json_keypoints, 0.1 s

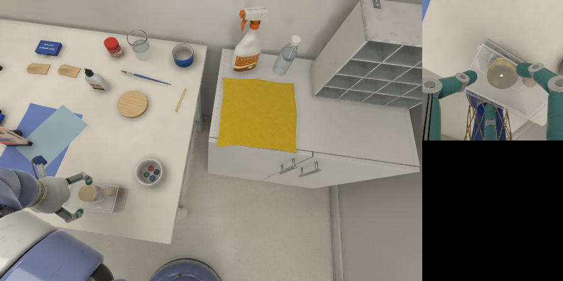R 676 -203 102, 0 0 -100, -67 -75 0, 67, tips 0 -33 145, 43 21 146, -40 18 147. Camera 426 -494 710, 24 -21 -95, -60 -80 2
{"arm": {"points": [676.3, -203.3, 222.4, 705.1, -170.5, 102.4, 647.0, -235.6, 102.4], "thumb": [0.0, -33.2, 145.0], "index": [42.9, 20.6, 146.4], "middle": [-40.4, 18.1, 146.8]}}

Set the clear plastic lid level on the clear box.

{"arm": {"points": [676.6, -207.3, 219.5, 700.3, -180.3, 99.5, 652.3, -234.0, 99.6], "thumb": [0.0, -34.0, 145.1], "index": [30.8, 18.3, 145.2], "middle": [-27.9, 16.1, 145.1]}}
